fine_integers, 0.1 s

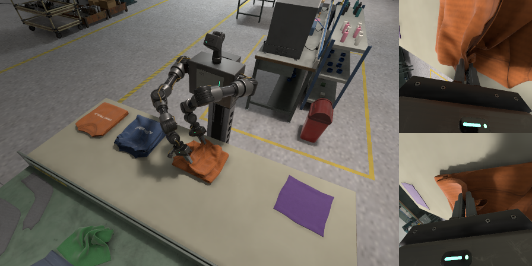R 577 138 905, -6 55 -83, 2 -84 -55, 5. L 390 126 907, 2 55 -83, 6 -83 -55, 6. Base. Camera 1239 618 2016, -59 -37 -72, -54 84 2
57672,13766,90514,-25595,-498,700,486,39019,12635,90741,-25536,-714,-526,619,0,0,0

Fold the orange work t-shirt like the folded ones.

57888,12182,89410,-25810,-462,698,0,39137,11157,89643,-25797,-725,-517,456,2,0,1
